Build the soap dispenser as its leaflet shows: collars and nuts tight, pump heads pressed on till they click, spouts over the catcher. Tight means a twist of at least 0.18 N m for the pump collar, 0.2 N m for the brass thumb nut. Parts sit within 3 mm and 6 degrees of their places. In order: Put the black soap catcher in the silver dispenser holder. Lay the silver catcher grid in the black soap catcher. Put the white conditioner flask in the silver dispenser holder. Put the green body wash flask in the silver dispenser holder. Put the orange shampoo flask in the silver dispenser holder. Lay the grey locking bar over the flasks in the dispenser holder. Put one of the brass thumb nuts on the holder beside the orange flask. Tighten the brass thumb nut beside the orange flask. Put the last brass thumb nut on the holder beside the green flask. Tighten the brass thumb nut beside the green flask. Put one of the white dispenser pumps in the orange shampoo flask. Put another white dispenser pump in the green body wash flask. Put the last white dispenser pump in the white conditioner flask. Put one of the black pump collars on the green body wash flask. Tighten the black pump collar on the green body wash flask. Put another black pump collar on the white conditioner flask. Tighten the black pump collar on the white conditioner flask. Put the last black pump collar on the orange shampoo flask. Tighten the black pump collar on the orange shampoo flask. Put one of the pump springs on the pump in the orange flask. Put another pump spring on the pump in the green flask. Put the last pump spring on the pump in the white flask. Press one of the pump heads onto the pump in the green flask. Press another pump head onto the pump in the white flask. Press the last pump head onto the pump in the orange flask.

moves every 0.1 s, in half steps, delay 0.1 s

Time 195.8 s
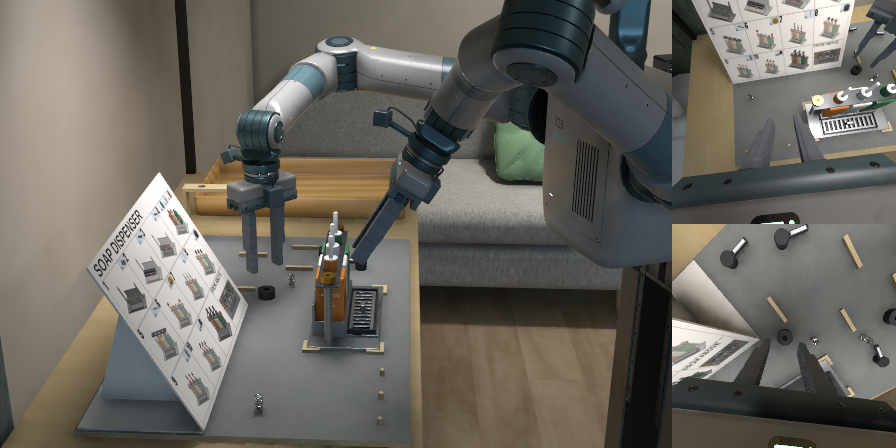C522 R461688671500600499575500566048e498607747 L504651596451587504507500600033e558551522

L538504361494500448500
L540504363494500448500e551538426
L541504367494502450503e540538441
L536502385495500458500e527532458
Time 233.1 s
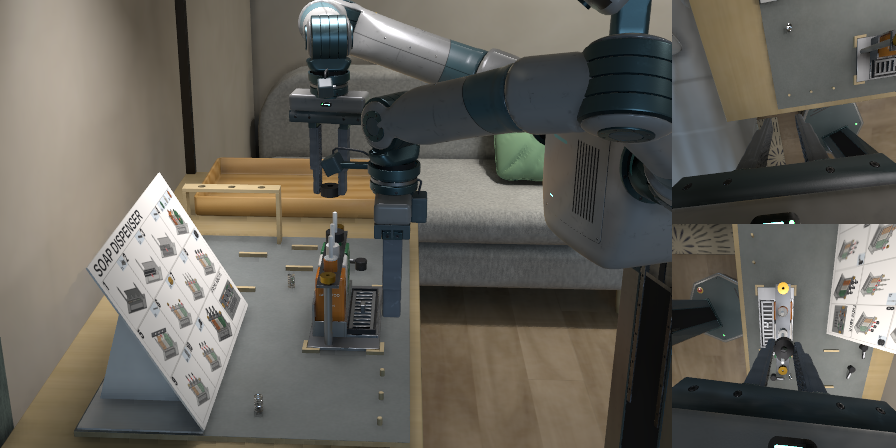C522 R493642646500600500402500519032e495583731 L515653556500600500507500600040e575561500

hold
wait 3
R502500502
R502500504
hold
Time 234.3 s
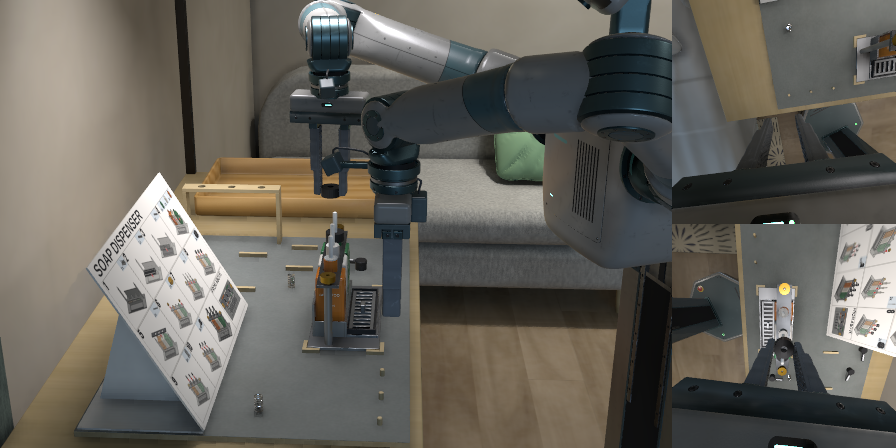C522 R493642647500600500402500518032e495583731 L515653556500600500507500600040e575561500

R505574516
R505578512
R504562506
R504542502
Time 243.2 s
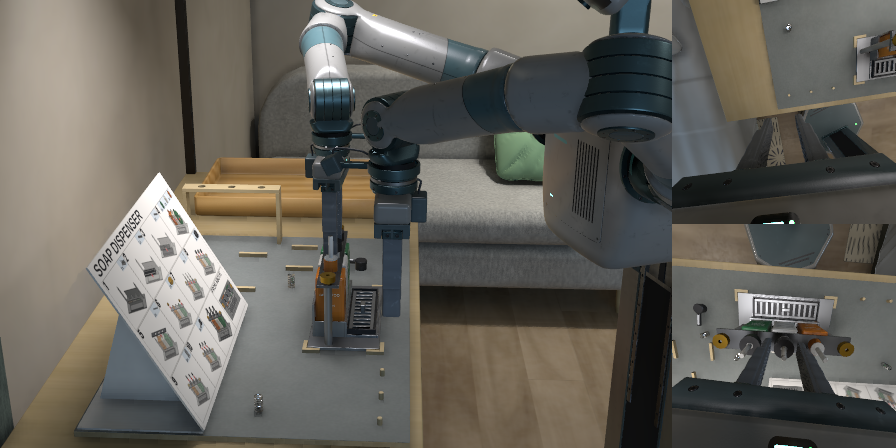C522 R494669649500600500497500400044e495584732 L515653556500600500507500600040e575561500

R502498500500350500500
R502498500500350500500e496516500
R502498500500352500500
R502498500500352500500
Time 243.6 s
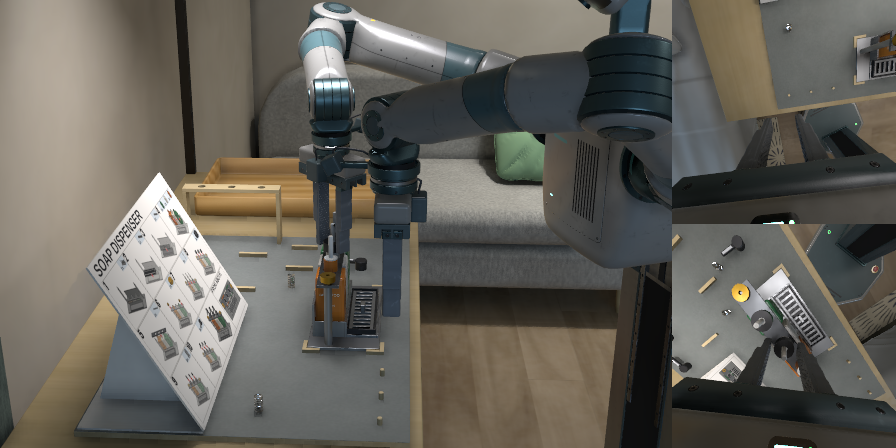C522 R494669649500600500579500439044e495588733 L515653556500600500507500600040e575561500

R502498502500352500500e496516502
R502500502500350500500
R502498502498350500500
R502500500500350500500e496516500
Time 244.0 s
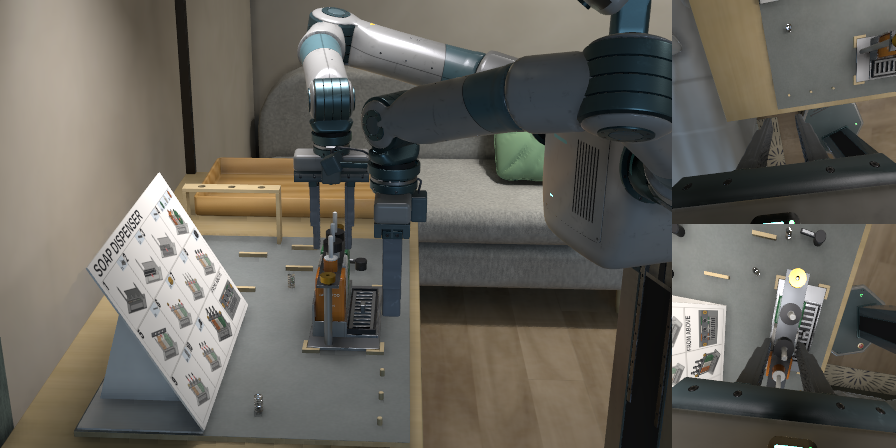C522 R494669649500600500600500508044e494590733 L515652556500600500507500600040e575561500

R502500500500352500500
R502498500500352500500
R502498500500352500500e496516498
R502498502500350500500
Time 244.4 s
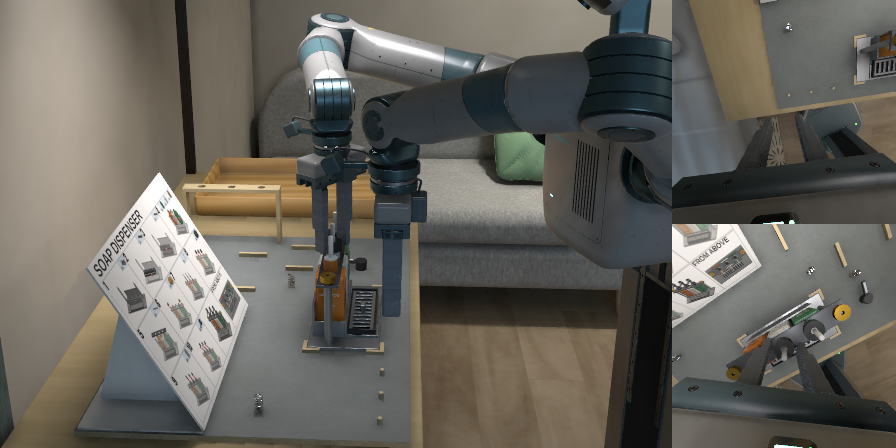C522 R494669649500600500551500586044e494593733 L515653556500600500507500600040e575561500

R502498502500350500500
R502498502500350500500e498510496
R502498500500352500500
R502498500500352500500
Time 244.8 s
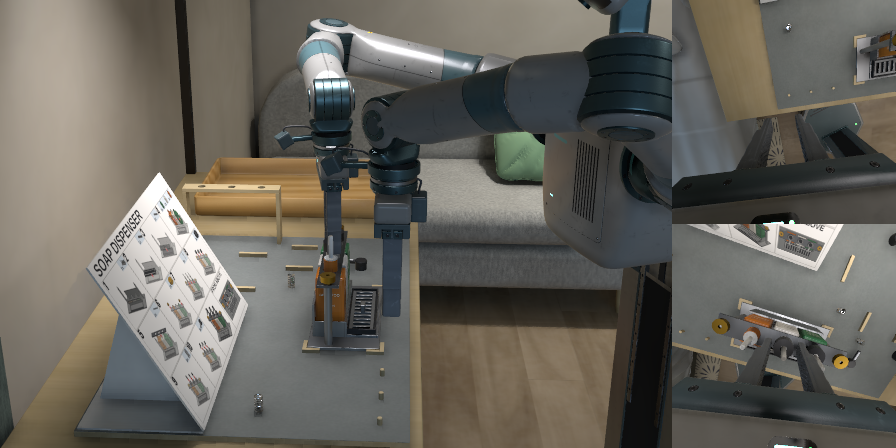C522 R494669649500600500480500598044e493595734 L515653556500600500507500600040e575561500

R502498500500350500500
R502500502500350502500e498512496
R502498500500356502500
R502500500500394502500
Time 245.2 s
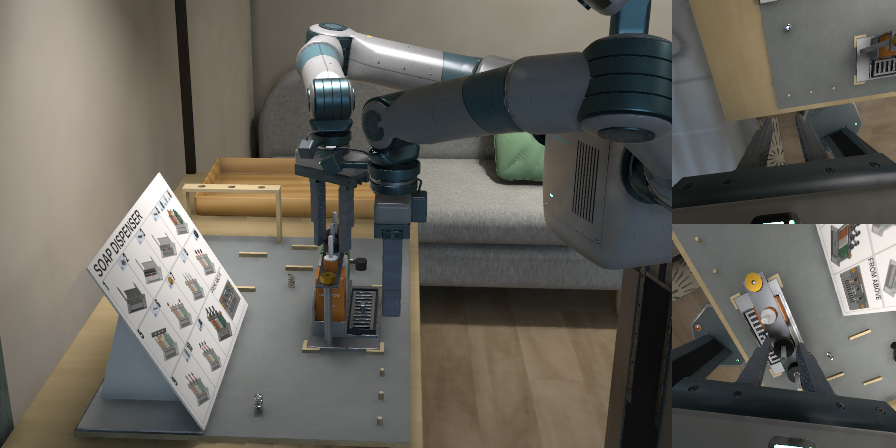C522 R493669649500600500409500541044e493597734 L515653556500600500507500600040e575561500

R502498500500438500460
R502500500500476500460
R502498502500494500467
hold
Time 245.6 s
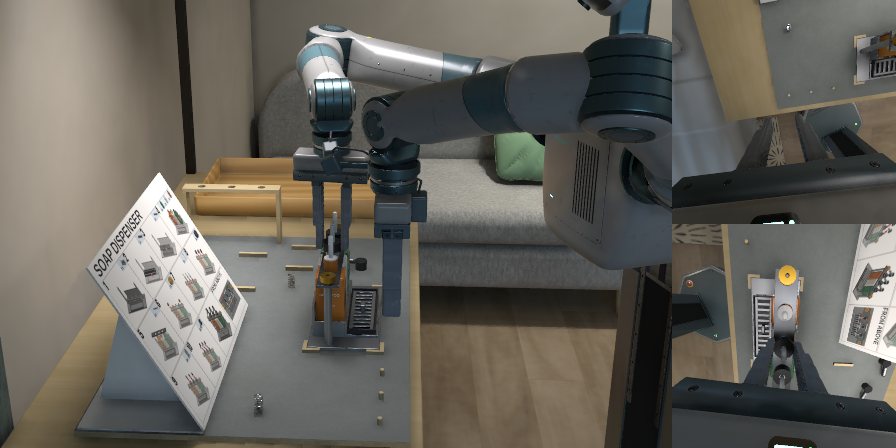C522 R493669649500600500401500516033e493598734 L515653556500600500507500600040e575561500

R502498500500506500500
R502498500500542500500
R502498500500588500500e500490498
R502498500500624500500
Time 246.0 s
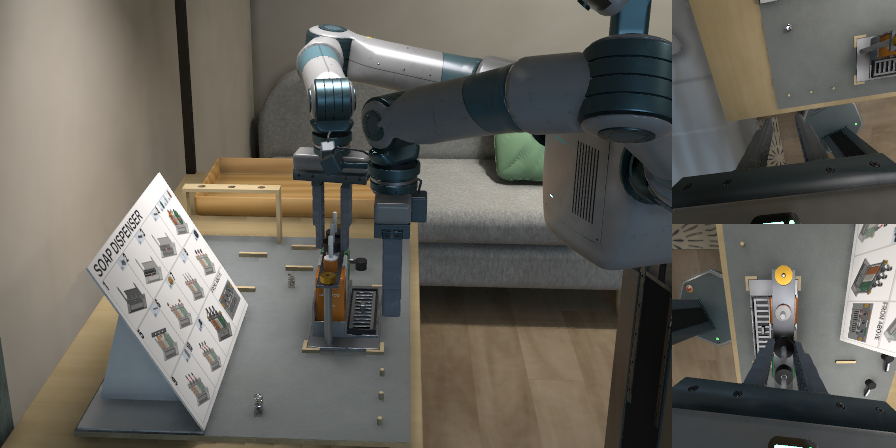C522 R493669649500600500404500527033e493598734 L515653556500600500507500600040e575561500

R502498502500642500500
R504498502500646500500e500490496
R504498502500648500500
R504498500500650500500e500486496
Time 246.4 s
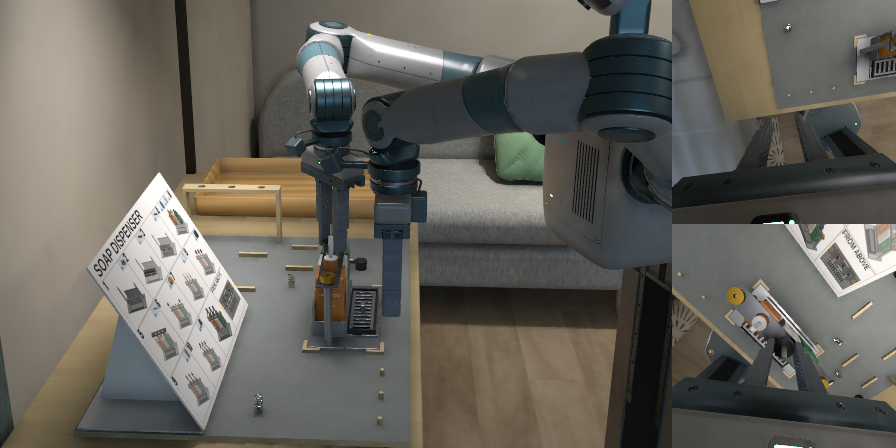C522 R494669649500600500450500587033e493596733 L515653556500600500507500600040e575561500

R502498500500650500500
R502498500500650500500
R502498500500650500500e502486498
R502498500500650500500
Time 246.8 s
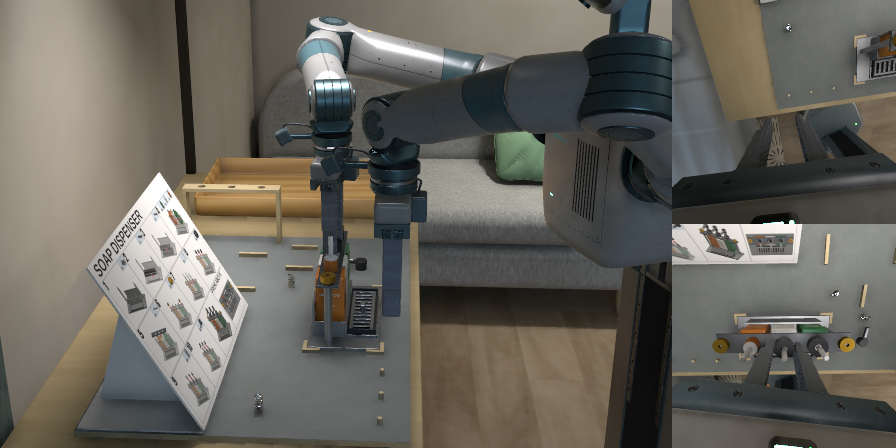C522 R494669649500600501532500595033e493594733 L515653556500600500507500600040e575560500

R502498502500650500500
R502498502500648500500e502486500
R502498502500648500500
R502498502500648500500
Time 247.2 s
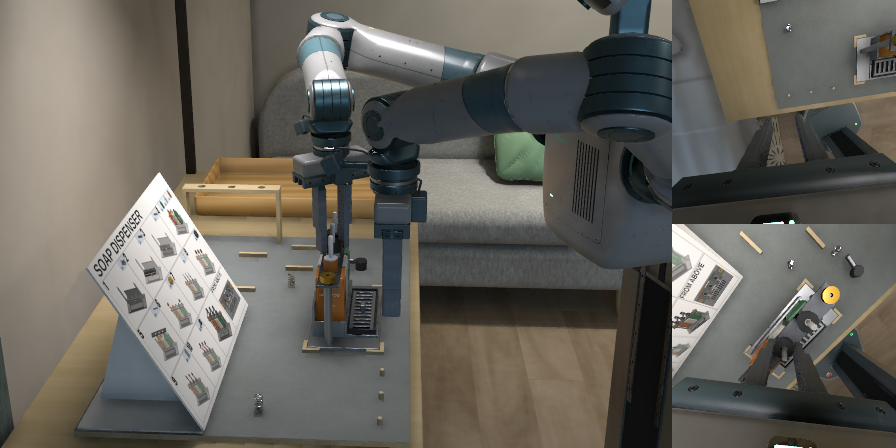C522 R494669649501600500592499539033e494592733 L515652556500600500507500600040e575561500

R502498502500650500500e502488498
R502498502500650500500
R502498502500650500500e504480494
R502498500500650500500
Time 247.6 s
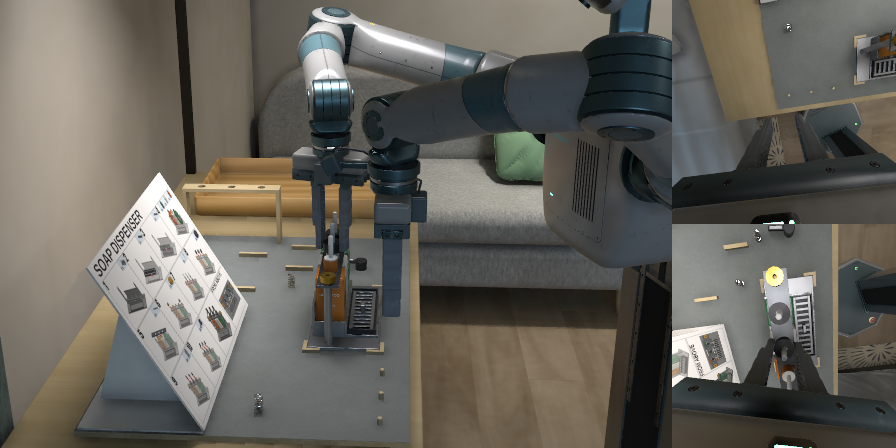C522 R494669649500600499585499448033e494589733 L515653556500600500507500600040e575561500

R502498500502650500500
R502498500502650500500e501482492
R502498502502648500500
R502498502500648500500
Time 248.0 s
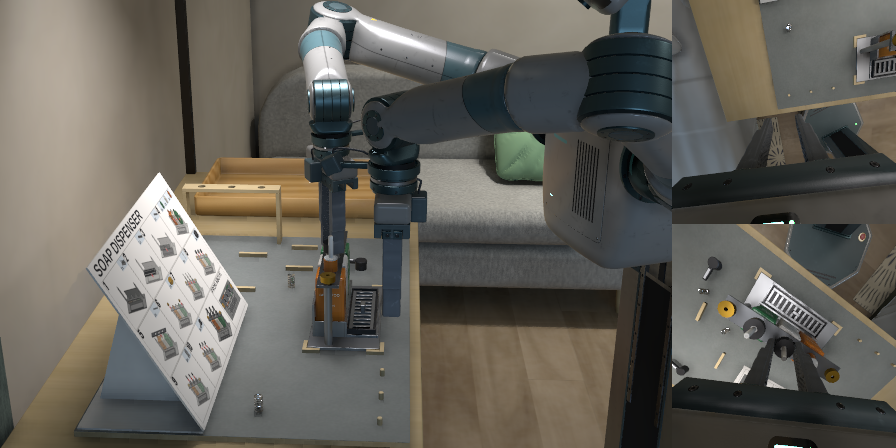C522 R493669649500600500518500402033e495586733 L515653556500600500507500600040e575561500

R504498502500648500500e501484492
R504498502500650500500
R502498502502650500500
R502498502502650500500e501480488
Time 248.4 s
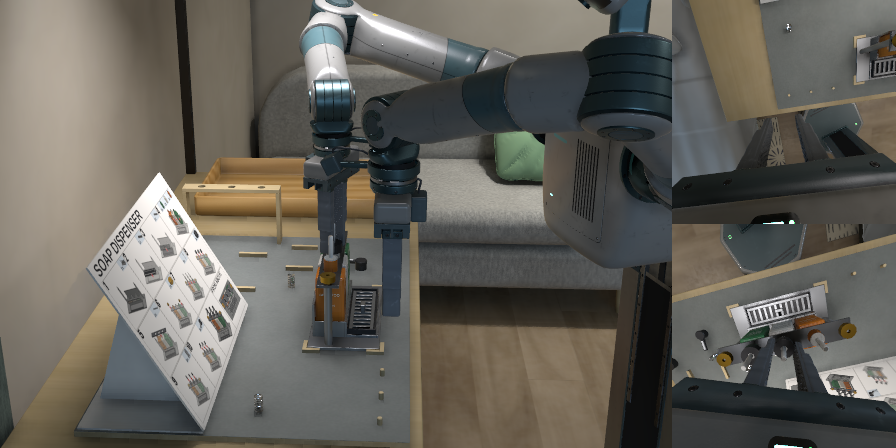C522 R493669649500600499447499415033e496584732 L515652556500600500507500600040e575561500

R502498500502620500500
R502498502500574500500
R502498502500534500500
hold
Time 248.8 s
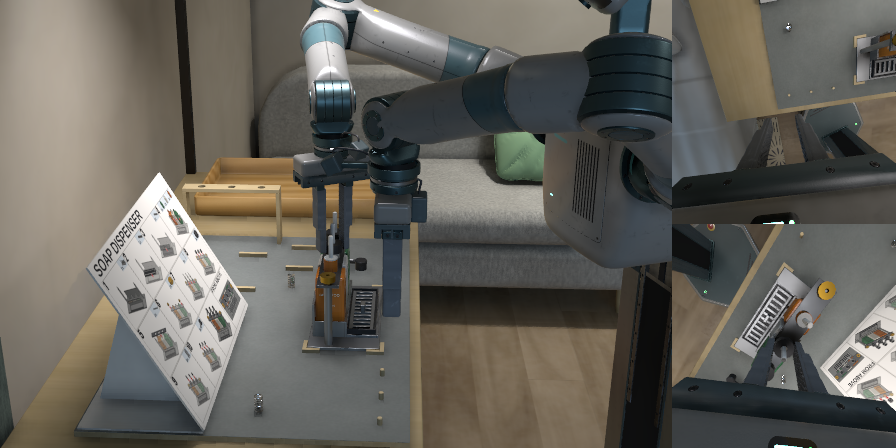C522 R493670649500600500408500462033e496581731 L515653556500600500507500600040e575561500

hold
hold
R502498502502500500514
R502498502500500500511
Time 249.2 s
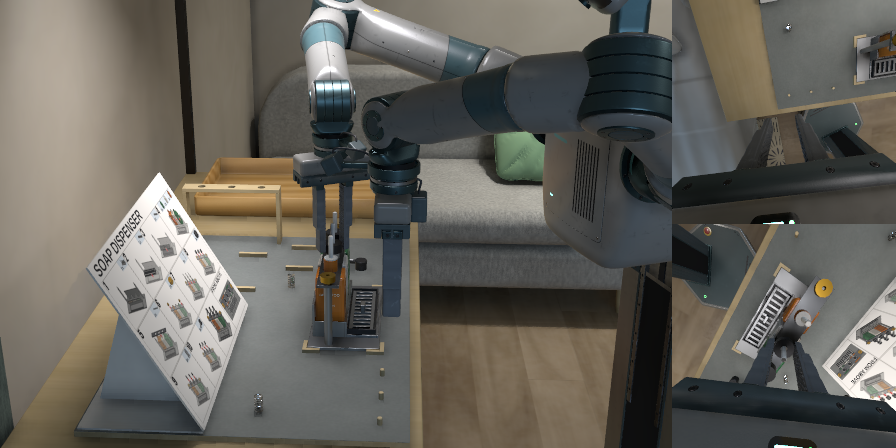C522 R493670649500600500407500464047e496581731 L515653556500600500507500600040e575561500

hold
hold
R502498500500488500500
R502498500500448500500
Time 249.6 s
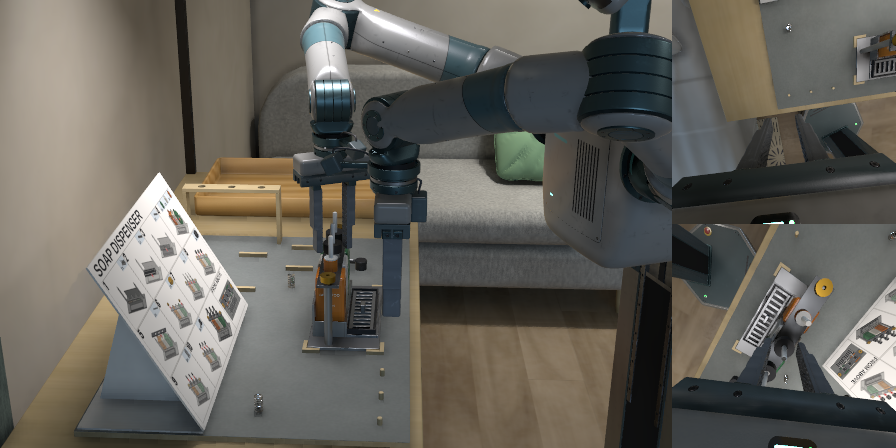C522 R493669649500600500407500464044e496581732 L515653556500600500507500600040e575561500

R502498500500404500500e496512498
R502500500500370500500
R502500500500356500500
R502498500500352500500e494522500
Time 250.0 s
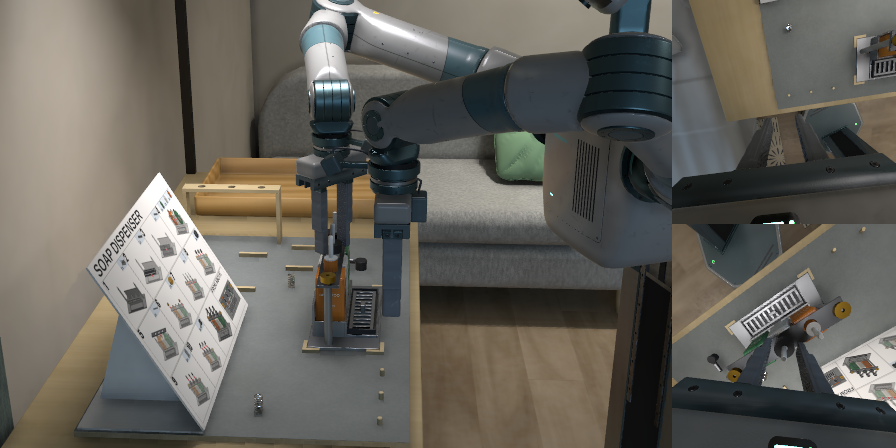C522 R493669649500600500437500422044e496582732 L515653556500600500507500600040e575561500

R502498502500352500500
R502498502500352502500e496516502
R502498500500350502500
R504498500500350500500
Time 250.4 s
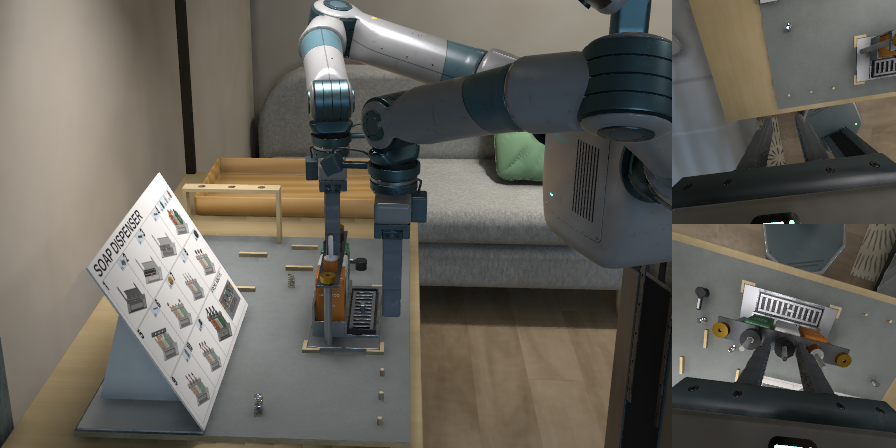C522 R494670649500600500515500401044e495586732 L515653556500600500507500600040e575561500

R504498500500350500500e496516500
R502498502500352500500
R502498500498352500500
R502498500500352500500e496518500
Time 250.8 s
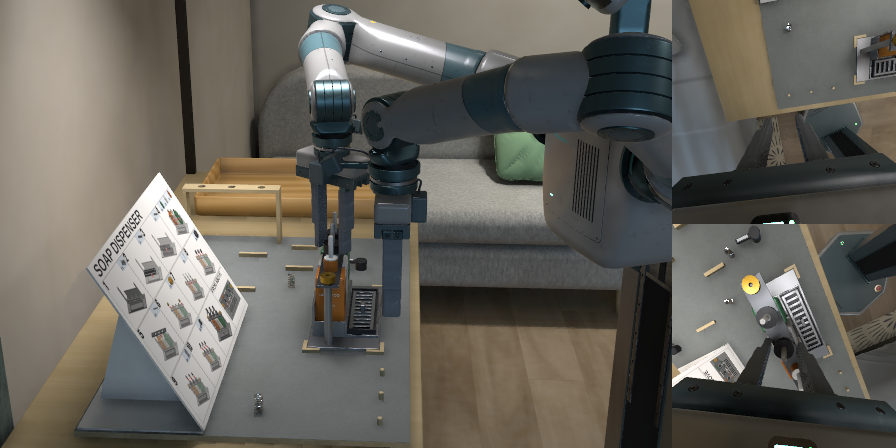C522 R494669649500600500584500446044e494588733 L515653556500600500507500600040e575561500

R502498502500350500500
R502498502500350500500e496516498
R502500500500350500500
R502500500500352500500e496514498
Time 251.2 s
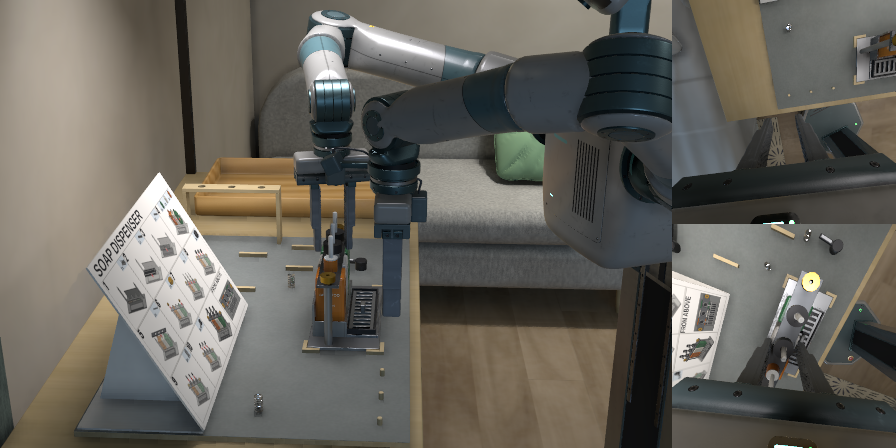C522 R494669649500600500596500527044e494591733 L515652556500600500507500600040e575561500

R502500500500352500500
R502498502500352500500
R502498502500350500500e498512498
R502498502500350500500
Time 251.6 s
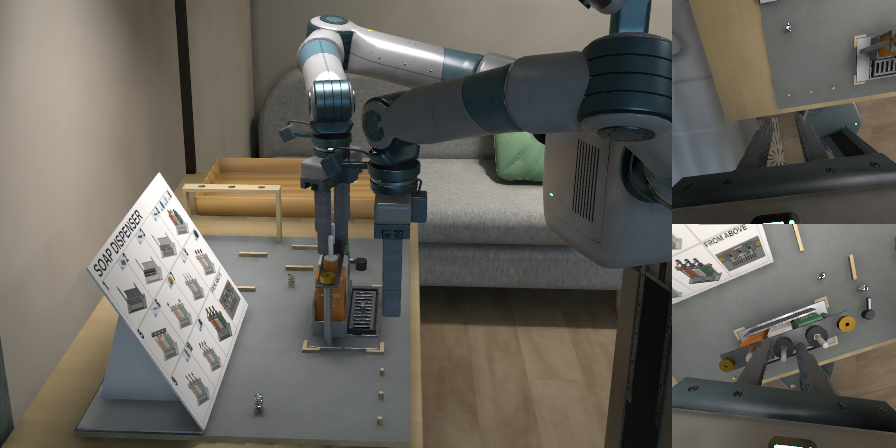C522 R494669649500600500534500594044e494594734 L515653556500600500507500600040e575561500

R502498502500350500500
R502498500500352500500e496516494
R502498500500352500500
R502498500500350502500e498508496
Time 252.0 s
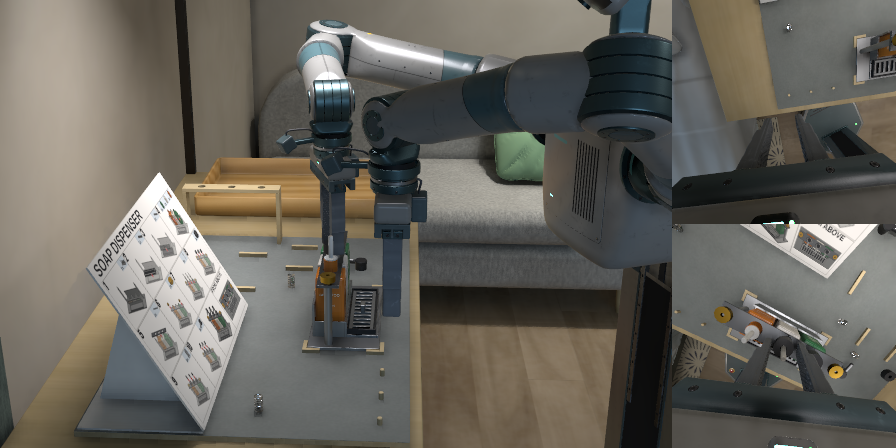C522 R494669649501600500462500593044e493596734 L515652556500600500507500600040e575561500

R502498500500350502500
R502498500500354502500
R502498500500390500500
R502500502500434500460
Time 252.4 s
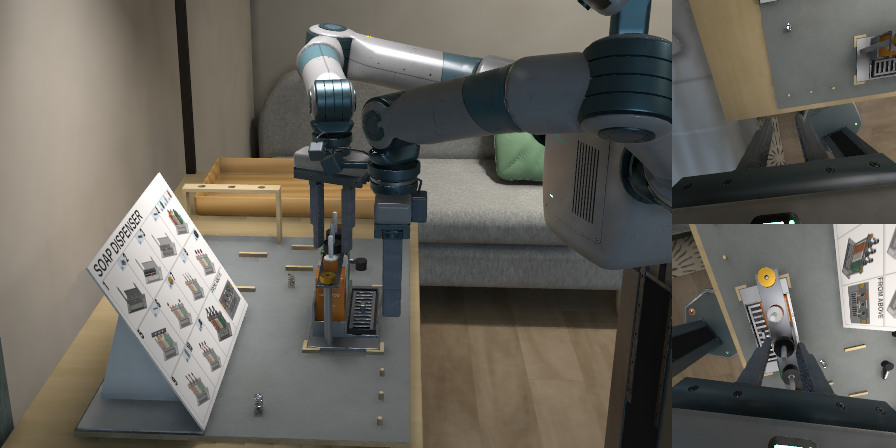C522 R494669649500600500404500527044e493598734 L515653556500600500507500600040e575561500

R502500502500472500460
R502498502500492500462
R502498500
R502498500500504500500
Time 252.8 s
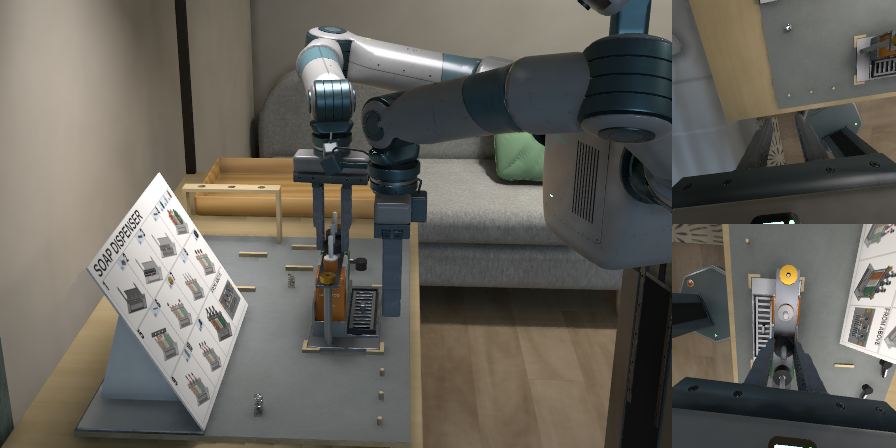C522 R494669649500600500401500515032e493599734 L515653556500600500507500600040e575561500

R502498500500538500500e500490494
R502498500500584500500
R502498500500622500500
R502498500500642500500
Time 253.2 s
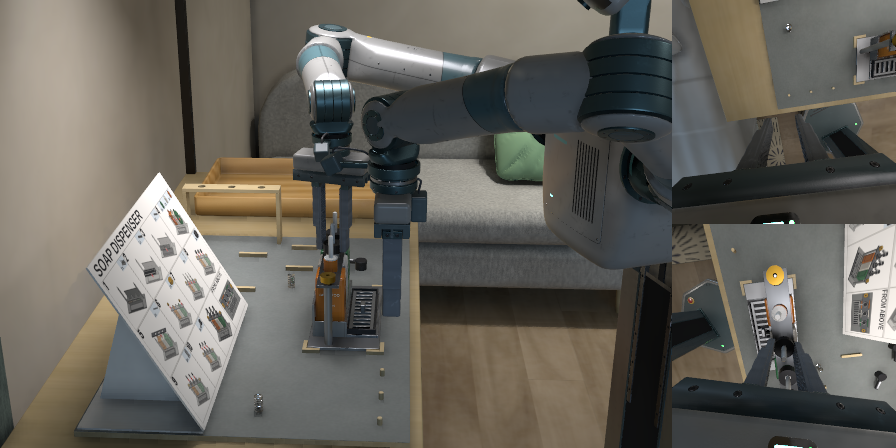C522 R494670649500600500409500541032e493598734 L515652556500600500507500600040e575561500

R502498500500648500500e499490492
R502498500502648500500
R502498502502648500500e500486494
R502498502500650500500
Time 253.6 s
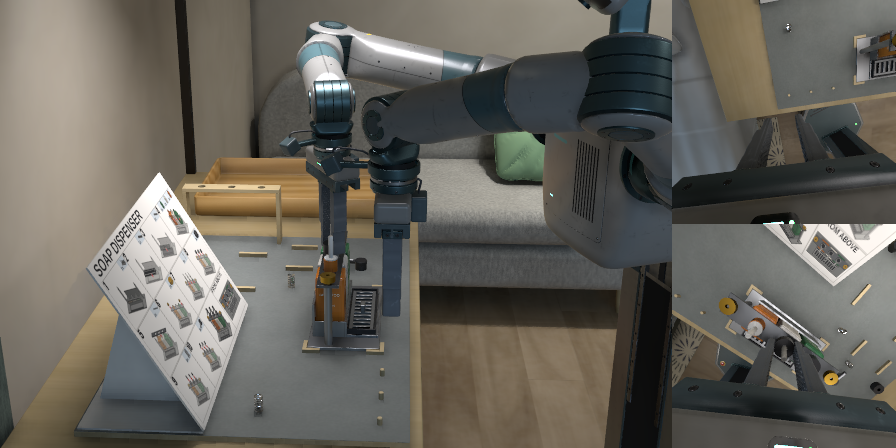C522 R494670649500600500468500595032e493596733 L515652556500600500507500600040e575561500

R502498502500650500500e502486498
R502498502500650500500
R502498502502650500500e500486494
R502498502502650500500
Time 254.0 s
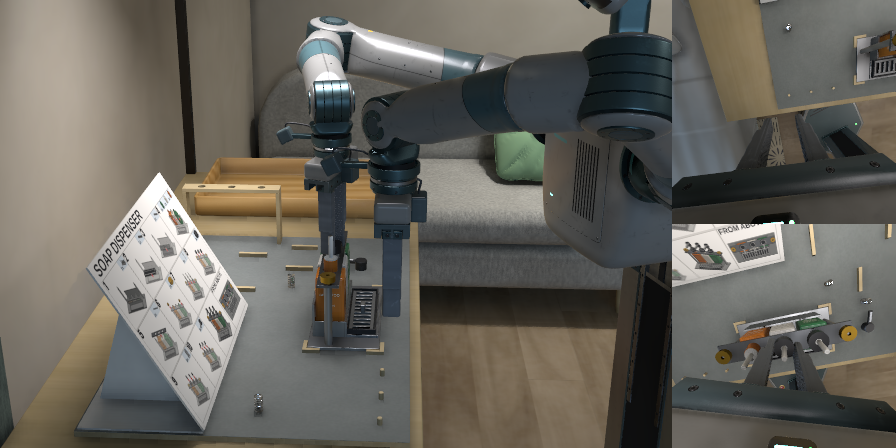C522 R494670649500600500549500587032e493594733 L515653556500600500507500600040e575561500

R502498502502650500500e502482496
R502498502500648500500
R502498502500648500500
R502498502500650500500e502486496
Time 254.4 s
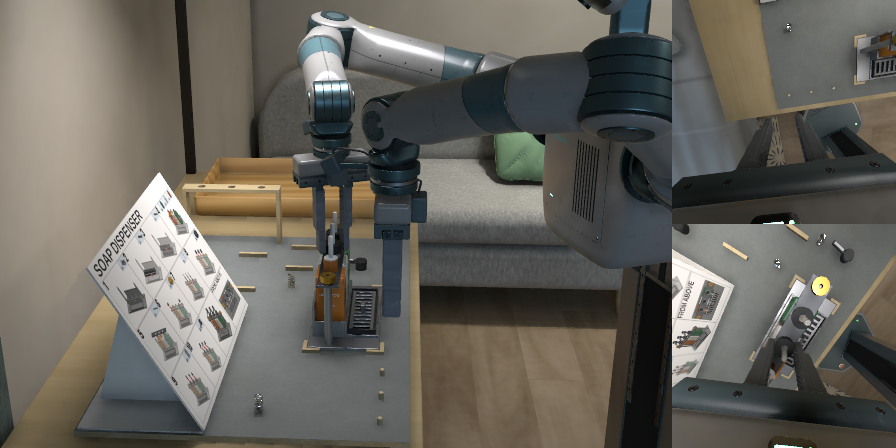C522 R494670649500600500599500511032e494591733 L515653556500600500507500600040e575561500

R502498502500650500500
R502498502500650500500
R502498502500650500500e502486494
R502498500500650500500
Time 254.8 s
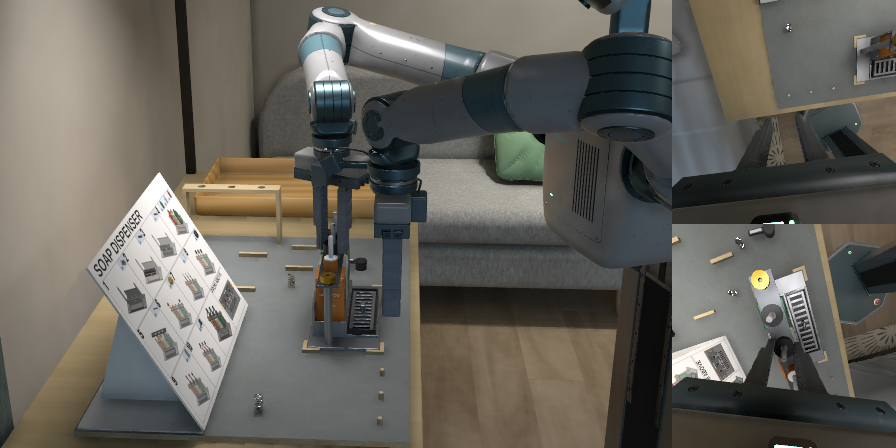C522 R494670649500600499581500441032e494590733 L515653556500600500507500600040e575561500

R502498500500650500500e501480492
R502498500500648500500
R502498500500648500500
R504498500500616500500e502486494
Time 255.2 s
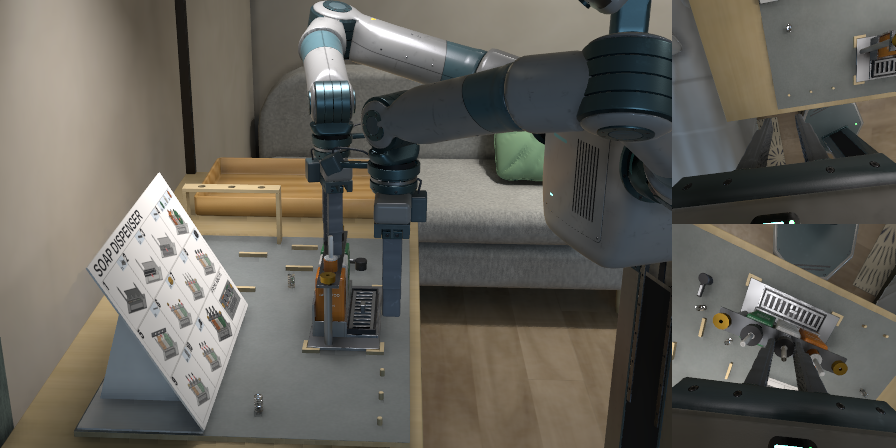C522 R493670649500600500509500400032e495587733 L515653556500600500507500600040e575560500

R504498502500572500500
hold
hold
hold
